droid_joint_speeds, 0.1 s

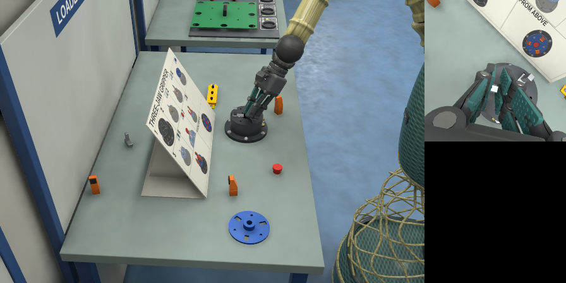R joints 145 10 34 120 98 15 56, 684 57 104, 41 33 -85, 62 -78 0, 11. Torso joints 505. Base. Camera 570 1237 944, 16 -76 -63, -98 -20 0

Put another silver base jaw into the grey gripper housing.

[0.01, -0.06, -0.01, 0.00, -0.04, -0.03, 0.08, 1.00, 0.001, 0.000, 0.000, 0.00]
